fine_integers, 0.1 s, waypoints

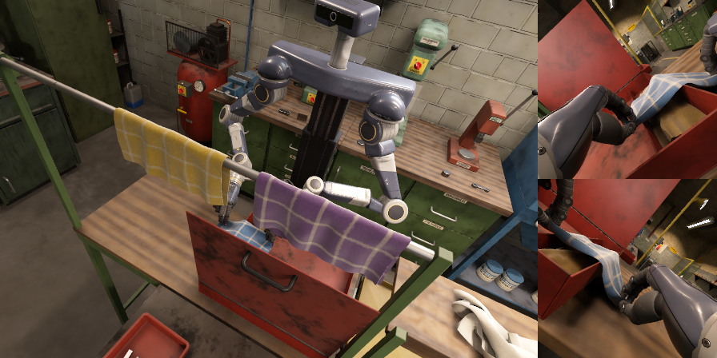R 450 -160 31, 52 10 -85, 84 15 53, 0, tips 16 42 123, 24 55 124, 6 54 124, -10 43 56, -22 42 51. L 453 31 65, 52 -10 -85, -83 17 -53, 0, tips 16 -41 123, 24 -54 125, 7 -52 124, -10 -43 56, -22 -42 51. Base. Camera 1052 180 873, -71 -24 -66, -44 89 15
44989,-15986,3061,17485,20890,6040,0,1642,4172,12253,2378,5486,12444,611,5389,12412,-976,4260,5635,-2165,4168,5097,45282,3056,6513,-17214,21123,-5962,0,1593,-4064,12332,2359,-5402,12523,674,-5154,12439,-980,-4266,5574,-2189,-4203,5090,0,0,0

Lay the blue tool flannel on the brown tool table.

44636,-16026,3021,17500,20940,5929,470,1541,3571,12353,2379,5945,12500,613,5943,12462,-974,4148,6151,-2117,4008,5655,44963,3045,6473,-17243,21153,-5946,200,1543,-3716,12383,2362,-5804,12523,617,-5758,12491,-978,-4153,6043,-2133,-3992,5556,0,0,0
